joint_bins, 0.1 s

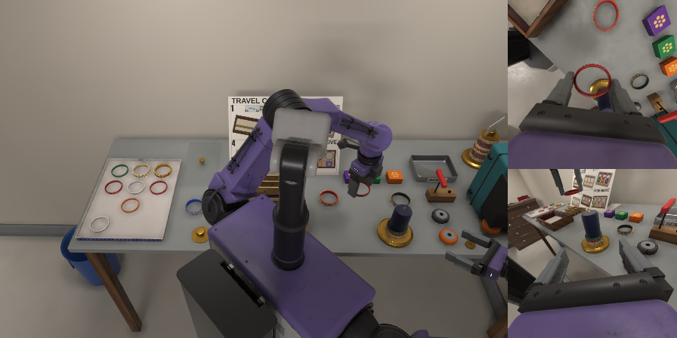R joints 82 45 73 60 152 91 -138, 583 -179 877, -8 97 -21, 100 8 0, 94. L joints 154 -10 12 99 21 -62 -61, 498 127 941, -1 1 -100, 100 -1 -1, 66. Torso joints 671. Base. Camera -271 -296 1858, 44 55 -71, 76 -65 -2

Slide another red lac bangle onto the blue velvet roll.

128 128 128 128 128 128 128 255 119 126 135 111 124 118 134 174 128 128 128 128
